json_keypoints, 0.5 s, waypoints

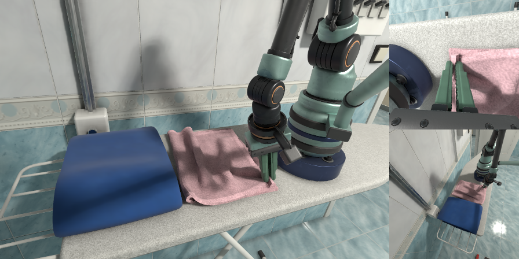R 78 150 907, -16 -30 -94, 81 51 -30, 5. Camera 69 610 1244, 36 -81 -47, -90 -43 5
{"arm": {"points": [96.5, 186.8, 1019.3, 67.6, 144.0, 910.3, 87.7, 156.6, 902.8]}}

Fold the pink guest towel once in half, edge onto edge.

{"arm": {"points": [97.2, 187.1, 1016.9, 62.6, 140.6, 910.2, 93.0, 159.6, 898.7]}}
